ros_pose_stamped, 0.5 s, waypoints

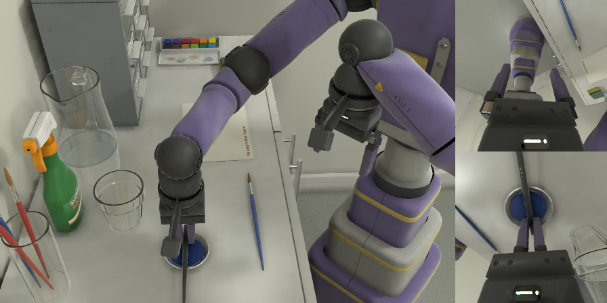R 450 -180 32, 0 0 -100, 71 -71 0, 8. L 277 -16 199, 0 0 -100, 0 -100 0, 68. Camera 769 208 660, -55 -51 -66, -68 74 0
right_pose: {position: {x: 0.4497, y: -0.1801, z: 0.0318}, orientation: {x: 0.924, y: 0.382, z: 0.001, w: 0.001}}
right_gripper: {position: 0.0078}
left_pose: {position: {x: 0.2766, y: -0.0158, z: 0.1992}, orientation: {x: -1.000, y: 0.000, z: 0.001, w: 0.001}}
left_gripper: {position: 0.0680}

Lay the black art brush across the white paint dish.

right_pose: {position: {x: 0.4481, y: -0.1805, z: 0.0293}, orientation: {x: 0.924, y: 0.382, z: 0.001, w: 0.002}}
right_gripper: {position: 0.0000}
left_pose: {position: {x: 0.2769, y: -0.0157, z: 0.1991}, orientation: {x: -1.000, y: 0.000, z: 0.001, w: 0.001}}
